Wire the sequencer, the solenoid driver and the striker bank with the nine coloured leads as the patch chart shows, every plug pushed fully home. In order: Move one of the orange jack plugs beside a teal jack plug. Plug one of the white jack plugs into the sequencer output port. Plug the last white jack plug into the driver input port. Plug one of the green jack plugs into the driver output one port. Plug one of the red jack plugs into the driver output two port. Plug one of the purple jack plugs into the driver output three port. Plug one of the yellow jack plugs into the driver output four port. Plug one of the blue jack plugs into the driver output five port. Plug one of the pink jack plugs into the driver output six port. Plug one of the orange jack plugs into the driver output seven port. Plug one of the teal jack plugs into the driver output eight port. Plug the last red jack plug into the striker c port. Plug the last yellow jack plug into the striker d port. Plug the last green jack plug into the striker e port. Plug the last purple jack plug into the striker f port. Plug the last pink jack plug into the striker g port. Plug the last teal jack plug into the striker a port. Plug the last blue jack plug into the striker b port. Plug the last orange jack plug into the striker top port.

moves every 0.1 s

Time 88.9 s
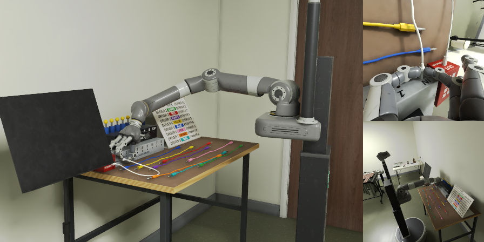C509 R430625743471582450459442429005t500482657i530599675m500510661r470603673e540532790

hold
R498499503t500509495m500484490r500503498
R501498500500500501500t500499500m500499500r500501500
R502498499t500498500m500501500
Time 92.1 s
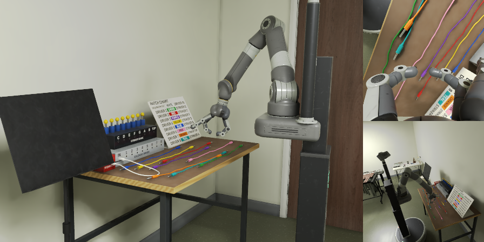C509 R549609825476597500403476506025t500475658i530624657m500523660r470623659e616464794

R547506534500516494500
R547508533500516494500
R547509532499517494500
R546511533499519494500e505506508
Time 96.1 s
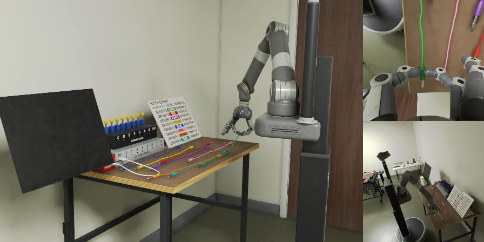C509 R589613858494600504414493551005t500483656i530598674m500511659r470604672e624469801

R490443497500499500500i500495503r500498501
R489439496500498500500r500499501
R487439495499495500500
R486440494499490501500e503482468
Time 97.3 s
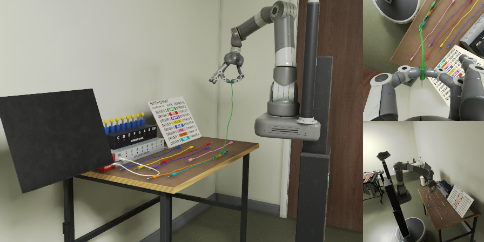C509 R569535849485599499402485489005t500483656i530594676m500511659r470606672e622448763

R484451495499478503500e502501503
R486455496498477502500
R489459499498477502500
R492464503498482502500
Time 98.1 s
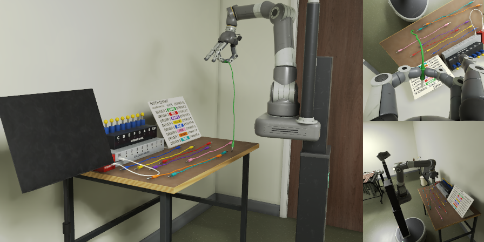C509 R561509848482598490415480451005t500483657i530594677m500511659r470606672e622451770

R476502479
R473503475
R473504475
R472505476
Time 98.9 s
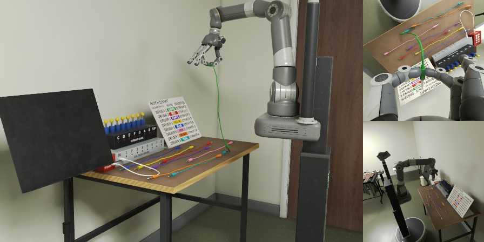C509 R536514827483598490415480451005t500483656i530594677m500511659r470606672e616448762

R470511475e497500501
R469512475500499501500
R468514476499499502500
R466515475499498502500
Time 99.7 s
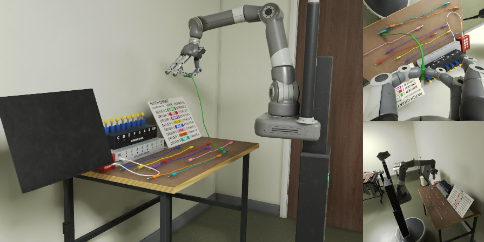C509 R506529803480597487419476447005t500483657i530594677m500511659r470606672e609451769

R462526471498496504500
R461529470498496504500
R460532470498495504500
R461535469498495504500
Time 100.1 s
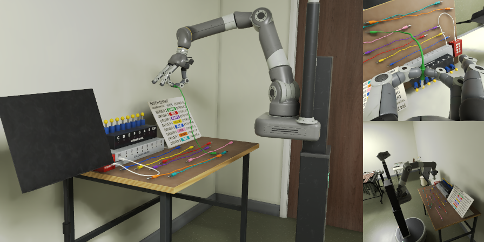C509 R488542790477596482424471442005t500483656i530594677m500511659r470606672e599456777

R462538469498495504500
R464539469498495505500e474520519
R466541470497495505500
R468543470497495505500
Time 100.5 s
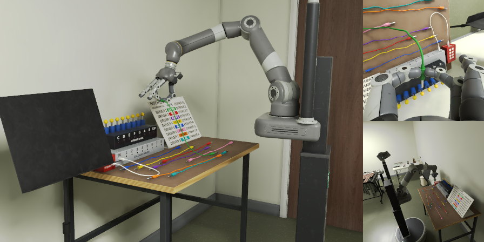C509 R473560776474594476430465438005t500483656i530594677m500511659r470606672e587465785

R470545471497495505500
R473547471497494504500
R475548472497494504500
R478551473496494505500
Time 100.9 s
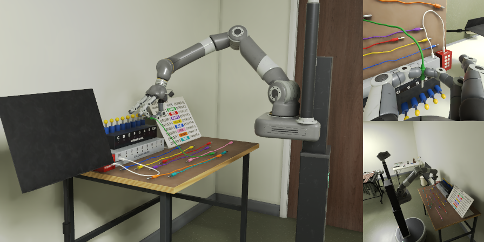C509 R461581762472591469438458434005t500483656i530594677m500511659r470606672e572477790

R482552473496493506500
R485554475495492506500
R488555477495492505500
R489557481494491506500
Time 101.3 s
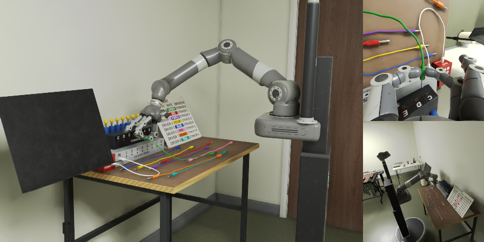C509 R454605751471586458449449430005t500483656i530594677m500511659r470606672e561494796

R490557485493490506500
R489549494495492504500
R487537501497496503500
R487522505
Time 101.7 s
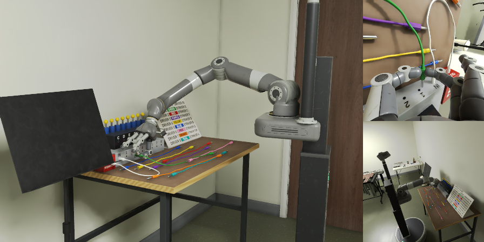C509 R449624748471581450459442430005t500483656i530594677m500511659r470606672e553517802

R489511507500500501500
R493504505
R498502502
hold
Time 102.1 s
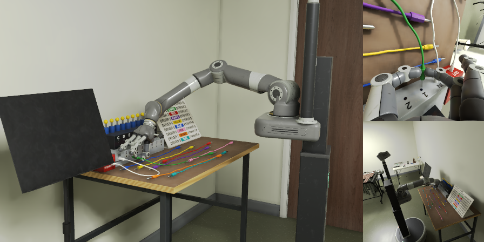C509 R446626750471581450459442430005t500483656i530594677m500511659r470606672e551521801

hold
R498500502
R496501503
R494501504
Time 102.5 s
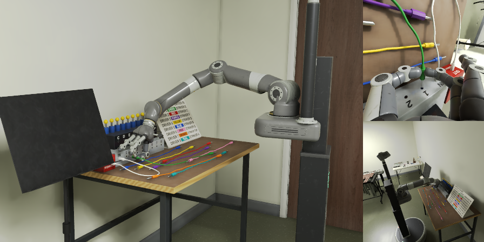C509 R445626751471581450459442430005t500483656i530594677m500511659r470606672e551521801

R492500505
R490500506
R490500506
R490500507
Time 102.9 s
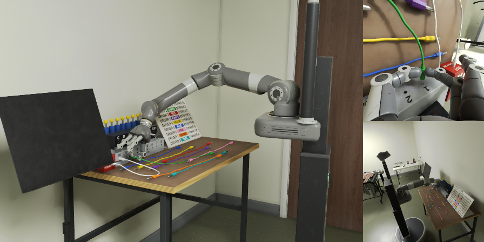C509 R441626753471581450459442430005t500483656i530594677m500511659r470606672e549524800

R489499508
R489499508
R489499508
R488499509
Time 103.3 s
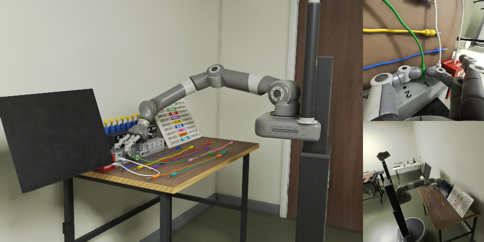C509 R438626754471581450459442430005t500483657i530594677m500511659r470606672e547527798

R490500508
hold
hold
hold
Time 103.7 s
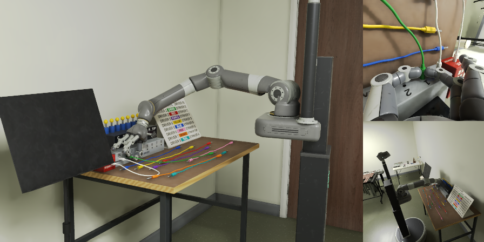C509 R437626755471581450459442430005t500483656i530594677m500511659r470606672e546528797

R498499502t500508495m500487493r500501499
R501498500t500499500m500499500r500501500
R502498500t500498500m500501500
Rt500497500m500502500r500501499
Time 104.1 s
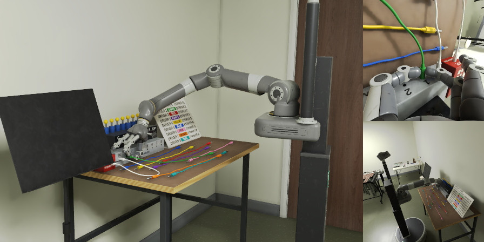C509 R438626755470581450459442430009t500481657i530594677m500513660r470605672e547526798

Rt500497500m500503499
R501499500t500492500i500509496m500509499r500506497
R504492504t500495501i500517491r500512491
R509484510i500517490r500512491
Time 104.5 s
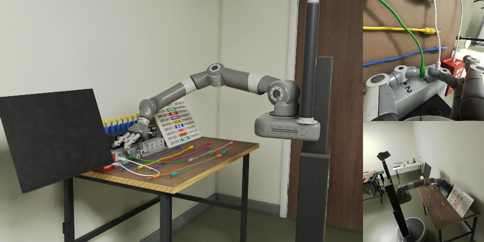C509 R439623756470581450459442430022t500476657i530606671m500521659r470612668e548525799

R521480521501499499500i500516489m500503501r500510492e520483517
R532479531502499498500i500514489r500511491e527475520
R538481539504500496500i500512491r500508494e528469516
R539484543507500494500e526469511
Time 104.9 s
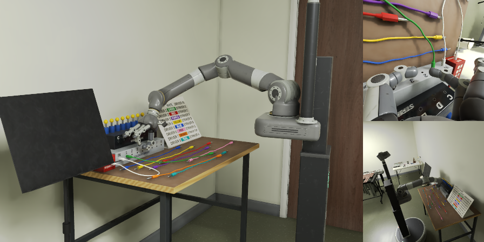C509 R453615771473585454457447427024t500475658i530623659m500523660r470620661e558514806

R538488545508503493500r500505496
R538489546507507493500i500501499r500504496
R539490546506513493500
R539492546506518493500r500503497
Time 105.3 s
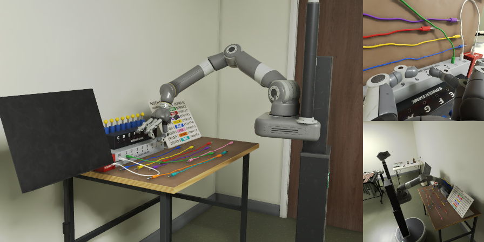C509 R470610791476591467442459430024t500475658i530623658m500523660r470621660e571500809

R538493546506520493500
R538494546505521493500i500502498
R538496546505522493500
R538497545504521493500
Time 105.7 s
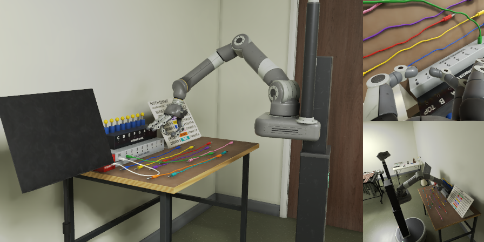C509 R487608812476596482418471451024t500475658i530623659m500523660r470622659e581487806

R538498545504521492500i500503497
R539500545503521492500
R539502544503521492500
R540504545503520492500
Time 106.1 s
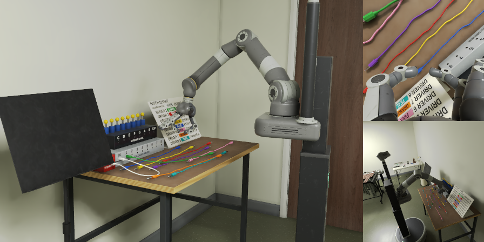C509 R504608832483598493404482479024t500475658i530622659m500523660r470622659e586481804

R540505544502520493500e507499502
R540506544501521493500e507502505
R540508544501522494500e506504506
R539509543501522495500e506506508
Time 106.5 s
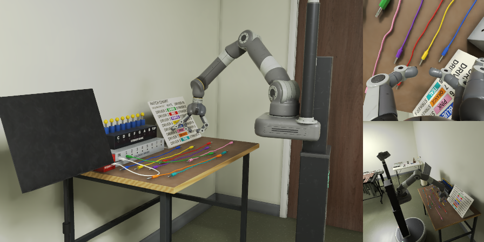C509 R522612852491600498401491512024t500475658i530622659m500523660r470622659e590481806

R540512542501523497500
R540513543502523499500
R539514540502522500500
R534514535501519500500
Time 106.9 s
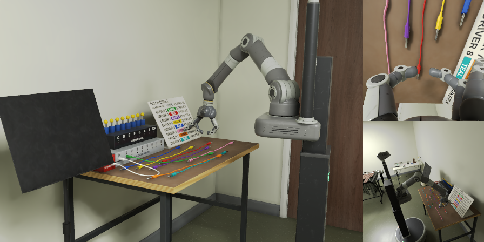C509 R539618870493600502411493545024t500475658i530622659m500523660r470622659e594485811

R523511523501511499500
R511507511
R503503503
hold
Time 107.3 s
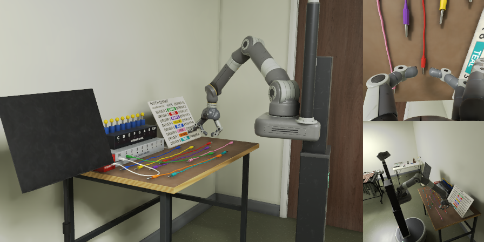C509 R544620875494600503414493550024t500475658i530622659m500523660r470622659e595488813

hold
R499500499500500500500
hold
R500500500
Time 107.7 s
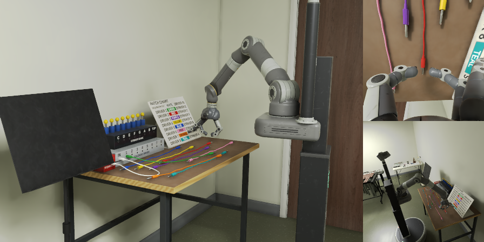C509 R544620875494600503414493550024t500475658i530622659m500523660r470622659e595488813

R500504500
R499512500
R499519500
R500523499
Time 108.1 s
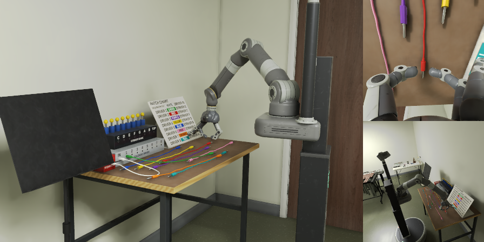C509 R544626875494600503414493550024t500475658i530622659m500523660r470622659e594491815

R500521499
R500518500
R500513500t500505500i500502498m500495500r500502498
R500509499
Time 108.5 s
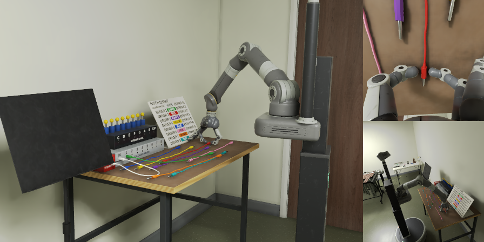C509 R544634875494600503414493550020t500477658i530622660m500521660r470622659e592495817

R499505500m500495500
Rt500503500i500503497m500495500
Rt500503501m500495500
Rm500495500
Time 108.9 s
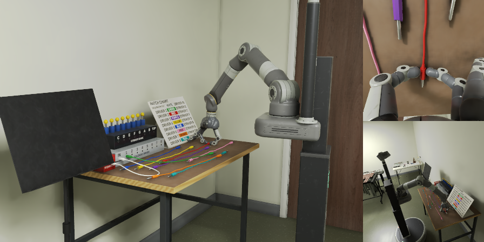C509 R543634875494600503414493550011t500481658i530621660m500515660r470621660e592496818

Rt500503501m500495500
Rt500501499i500503497m500495497
R500496499t500508495i500500499m500485491r500499500
R500485499t500514491i500497503m500476483r500496503
R500475500t500516490i500494505m500475482r500493505
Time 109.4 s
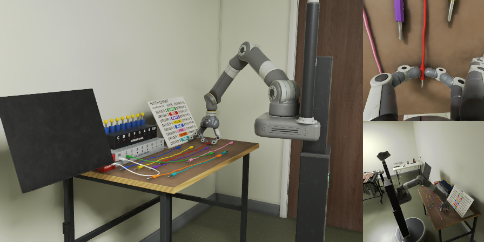C509 R543631875494600504414493550006t500483657i530618663m500512659r470617664e593494817

R500472500t500517490i500494505m500474483r500495504
R500479500i500493505r500497502
R501490500i500494504r500499501
Ri500496503r500498501
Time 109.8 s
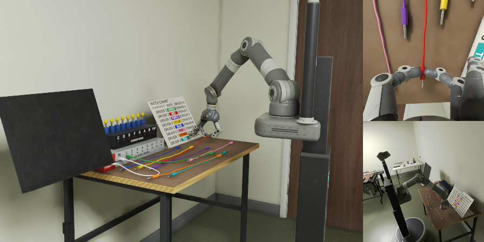C509 R543623875494600504414493550005t500483657i530610669m500511659r470610669e594489814

Ri500495503r500497502
hold
Ri500498501r500497502
R501492500i500497501r500498501
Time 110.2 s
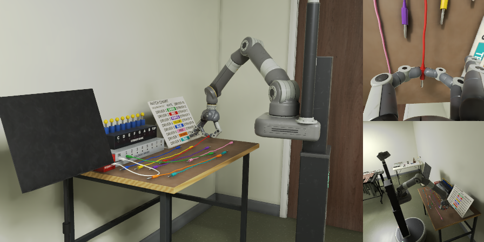C509 R544623875494600504414493550005t500483657i530605672m500511659r470607671e594489814

R502477499
R505461497i500496502r500499500
R508448494i500494503r500498501e517470481
R511442491r500496502
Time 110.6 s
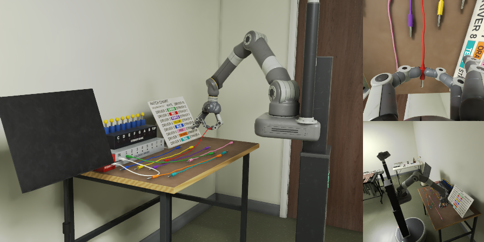C509 R546607874494600504414492550005t500483657i530601674m500511659r470604672e599479808

R513441490499498500500
R513442488500494501500i500497501r500496502
R515442488500489501500
R516442487500485501500i500497501r500497501
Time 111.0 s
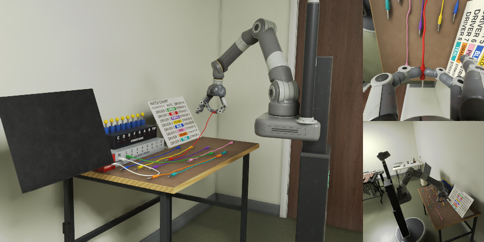C509 R552581869492600505410491542005t500483657i530596676m500511659r470600674e607465795

R515443486499483501500
R515443485499482502500r500497501
R515444485499481502500r500496501
R516444485499481502500
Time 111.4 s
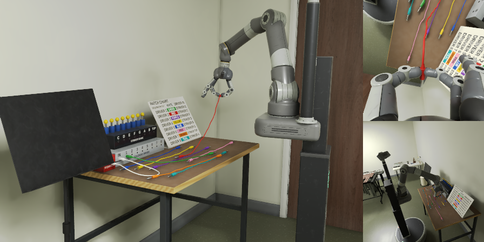C509 R559556862488599503402488516005t500483657i530595676m500511659r470596675e615455781

R515444485499480502500
R515446485499480502500
R514449486499479502500
R515453487498479502500
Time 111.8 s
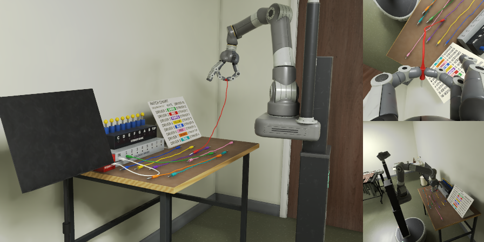C509 R565533856484599499402484485005t500483657i530594676m500511659r470594676e619450769

R514457489498479502500
R514461492498479502500
R515464494498480502500
R517471499498486501500
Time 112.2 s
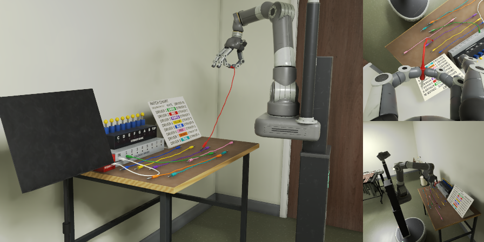C509 R572515852482598492412481456005t500483657i530594676m500511659r470594676e620449765

R518479505498493500500e507503508
R507489502e505502506
R487497492499500500500e499500498
R472501483
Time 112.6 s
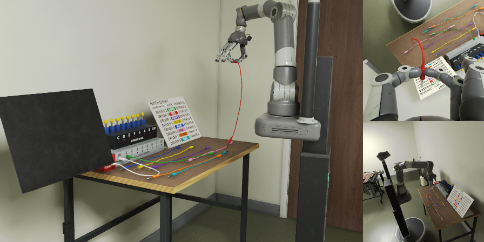C509 R574509851482598490415479451005t500483657i530594676m500511659r470594676e622449766

R467502480
R469504482
R470505483
R469505481
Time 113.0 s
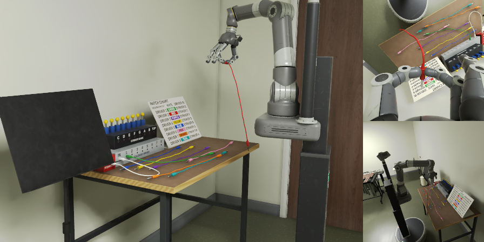C509 R560511843483598490415480451005t500483657i530594676m500511659r470594676e618448763

R468505481
R468507481
R468509481
R468510480
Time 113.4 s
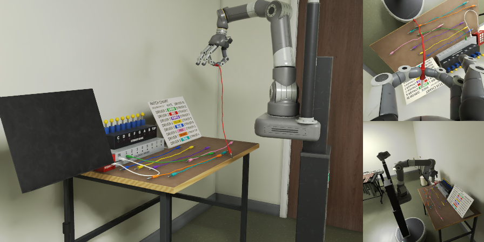C509 R546514834483598490415480451005t500483657i530594676m500511659r470594676e616448761

R467511479500499501500
R466511480
R466513479499499501500
R465515478499498502500
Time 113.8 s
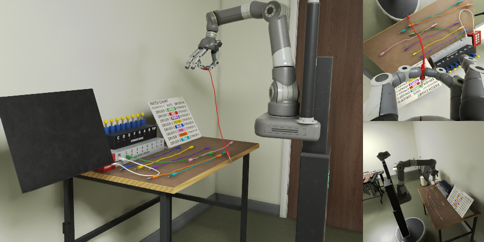C509 R531519825483598489416479451005t500483657i530594676m500511659r470594676e612449763

R464517477500497502500
R464518477499497503500
R463520476499497503500e493504512
R462523475499497503500
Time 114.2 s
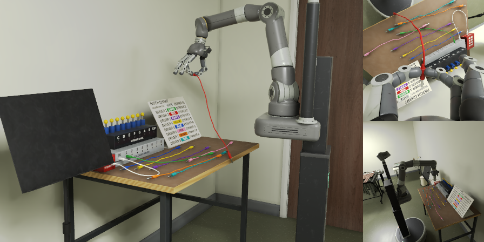C509 R514528814480597487418476447005t500483657i530594676m500511659r470594676e608450767

R462526474498496503500
R460528471498495504500
R460531471498496504500
R462533471498496504500
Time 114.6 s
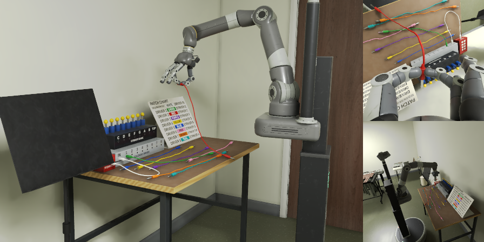C509 R497540802478596482423472443005t500483657i530594676m500511659r470594676e601455775

R462536471498495504500
R464538471498495504500
R466540471498495505500
R468542471498495505500
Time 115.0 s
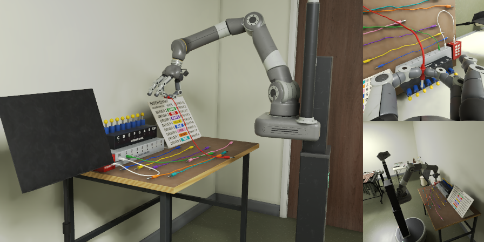C509 R481557789475594477429466439005t500483657i530594676m500511659r470594676e590462782

R470543471497495505500
R473545472497495505500
R476547472497494504500
R478548472496494504500
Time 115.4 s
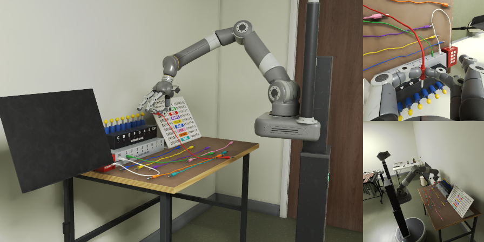C509 R468577775472591470436460435005t500483657i530594676m500511659r470594676e577472789

R481550473496494505500
R485552476496493506500
R488554477495492506500
R489555479494491506500
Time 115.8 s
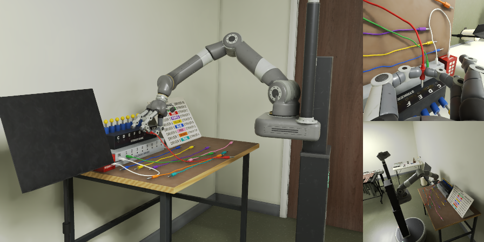C509 R461600763470587461446451431005t500483657i530594676m500511659r470594676e566488796

R490557482493489506500
R490552489494491505500
R488541499497495503500
R486527504499498502500
